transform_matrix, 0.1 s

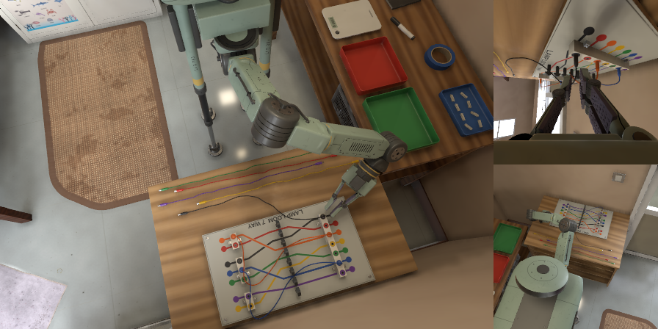R 753 165 99, 43 -69 -59, 85 53 0, 14. Base. Camera 851 -136 1038, -31 8 -95, 26 96 0
matrix: -0.311 0.847 0.430 0.753 0.497 0.531 -0.686 0.165 -0.810 0.001 -0.587 0.099; gripper: 0.014
base: 0.000 0.000 0.000

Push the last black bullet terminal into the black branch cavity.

matrix: -0.310 0.857 0.412 0.751 0.527 0.516 -0.676 0.160 -0.791 0.008 -0.611 0.110
